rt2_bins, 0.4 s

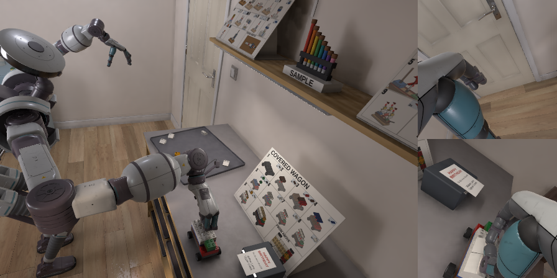R 632 -773 98, 0 -6 -100, -11 -99 5, 0, tips 24 48 132, 27 70 134, 9 55 92. L 598 483 329, 0 0 -100, -98 -18 0, 119, tips 21 14 152, 30 -130 154, 6 -130 154. Camera 269 -1279 866, 46 71 -53, 87 -47 11

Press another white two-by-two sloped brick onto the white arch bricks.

0 127 128 126 128 128 128 255 128 128 128 128 128 128 128 128 125 128 128 128 128 128 128 0 128 128 128 128 128 128 128 128 128
